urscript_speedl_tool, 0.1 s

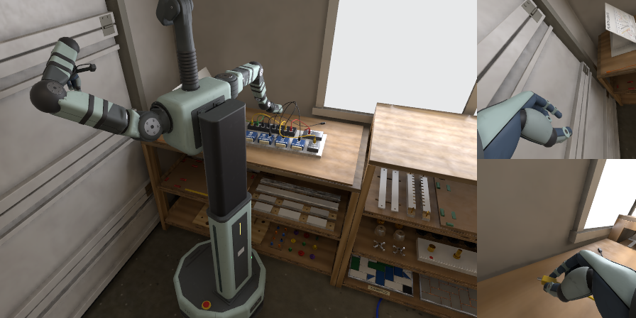R 212 930 1803, -6 77 63, 99 -5 16, 1, tips 12 30 105, 13 49 106, 6 37 54, -8 34 48. L -642 494 1148, 0 100 0, 49 0 -87, 11, tips 13 -23 105, 13 -56 105, 5 -36 62, -8 -34 55. Base. Camera 996, -2 58 81, 100 3 0

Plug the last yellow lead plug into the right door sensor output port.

speedl(in_tool([0.057, -0.035, -0.072, 0.00, -0.10, -0.24]), a=5) # right
rq_move(255) # right
set_thumb([-0.004, 0.017, -0.009]) # right
set_index([0.005, -0.020, -0.011]) # right
set_middle([0.000, 0.000, 0.000]) # right
set_ring([0.000, 0.000, 0.000]) # right
speedl(in_tool([0.002, 0.003, -0.002, 0.00, 0.00, 0.00]), a=5) # left
rq_move(221) # left
set_thumb([0.000, 0.000, 0.000]) # left
set_index([0.000, 0.000, 0.000]) # left
set_middle([0.000, 0.000, 0.000]) # left
set_ring([0.000, 0.000, 0.000]) # left
set_base([0.000, 0.000, 0.00])
